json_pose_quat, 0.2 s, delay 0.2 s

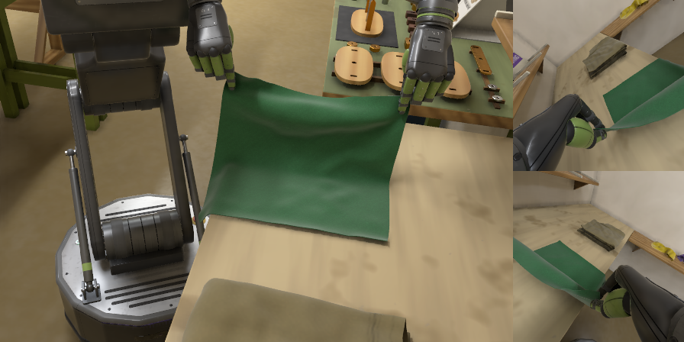R 290 166 951, 7 25 -97, 96 -28 0, 0, tips 15 39 125, 17 51 125, 6 45 63, -10 43 56, -22 42 51. L 437 440 950, -3 -4 -100, -88 47 1, 0, tips 14 -38 125, 17 -49 125, 6 -45 63, -10 -43 56, -22 -42 51. Base. Camera 1055 -69 1383, -73 29 -62, 32 95 6
{"right": {"position": [0.290, 0.166, 0.951], "rotation": [0.079, -0.794, -0.595, -0.102], "gripper": 0.000, "thumb": [0.015, 0.039, 0.125], "index": [0.017, 0.051, 0.125], "middle": [0.006, 0.045, 0.063], "ring": [-0.010, 0.043, 0.056], "little": [-0.022, 0.042, 0.051]}, "left": {"position": [0.437, 0.440, 0.950], "rotation": [0.024, 0.515, -0.857, 0.009], "gripper": 0.000, "thumb": [0.014, -0.038, 0.125], "index": [0.017, -0.049, 0.125], "middle": [0.006, -0.045, 0.063], "ring": [-0.010, -0.043, 0.056], "little": [-0.022, -0.042, 0.051]}, "base": [0.000, 0.000, 0.000]}

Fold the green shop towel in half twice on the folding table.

{"right": {"position": [0.325, 0.148, 0.946], "rotation": [0.090, -0.804, -0.584, -0.058], "thumb": [0.017, 0.055, 0.120], "index": [0.019, 0.038, 0.121]}, "left": {"position": [0.469, 0.422, 0.946], "rotation": [0.040, 0.512, -0.858, -0.018], "thumb": [0.016, -0.055, 0.120], "index": [0.019, -0.036, 0.120]}}
